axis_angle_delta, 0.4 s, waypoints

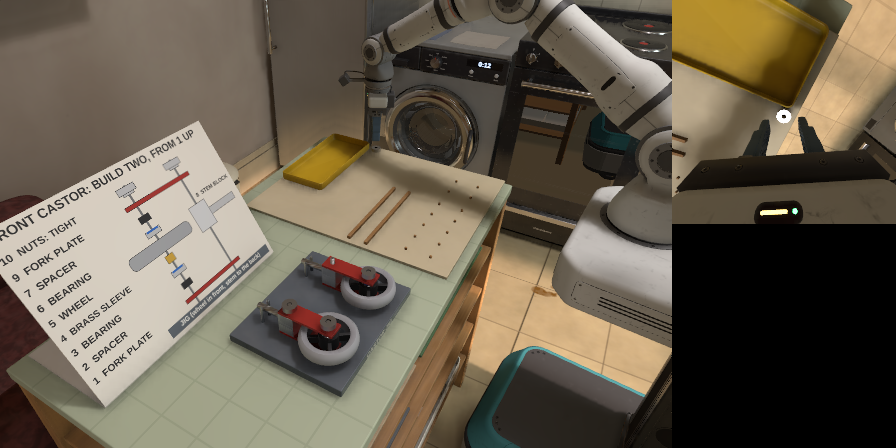R 730 -74 866, 0 0 -100, 57 -82 0, 40. Camera 87 975 1453, 48 -65 -59, -81 -59 -1

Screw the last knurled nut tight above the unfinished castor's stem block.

position: -0.3 -0.2 -3.9; rotation: -0.57 -0.67 -0.47 0.1
